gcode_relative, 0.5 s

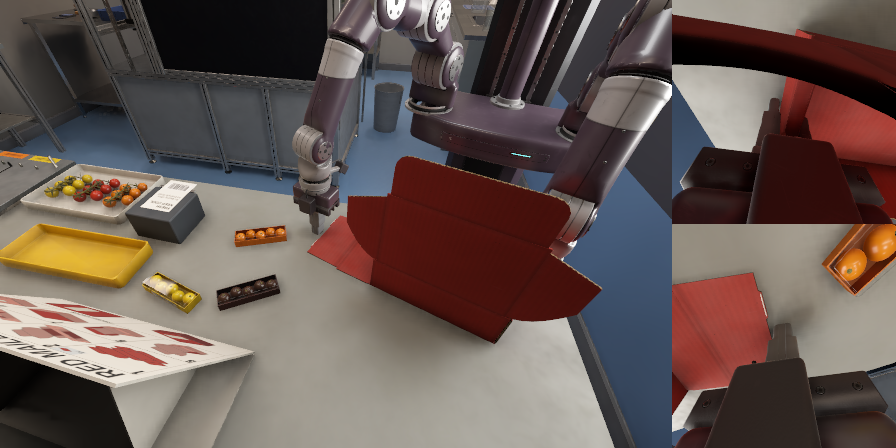R 471 -306 15, 0 0 -100, -3 -100 0, 0. L 482 123 20, 0 1 -100, -4 -100 -1, 13. Base. Camera 927 -4 527, -64 -36 -68, -49 87 0

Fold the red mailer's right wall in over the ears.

T1 G91 G1 X-0.3 Y2.6 Z-3.5
T2 G91 G1 X0.0 Y0.0 Z0.0 A0.0 B0.0 C0.0 S3.5
